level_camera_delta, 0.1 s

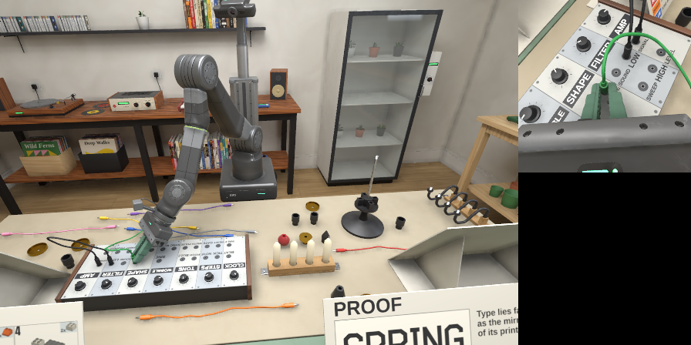R -365 589 561, -55 71 -44, -63 -1 78, 10. Base. Camera 668, -1 49 87, 100 2 0

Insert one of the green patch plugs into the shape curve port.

R499500498499500500516 B500500500
